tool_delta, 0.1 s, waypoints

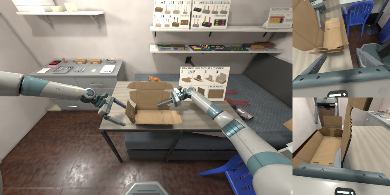R 98 582 532, -89 45 -6, 0 13 99, 3. L -144 547 402, 70 71 0, 0 0 -100, 128. Base. Head 0 43. Camera 639, 0 68 73, 100 0 0

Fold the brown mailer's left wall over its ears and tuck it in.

R496496505497498495498 L536500501500475501500 B500500500 E497501
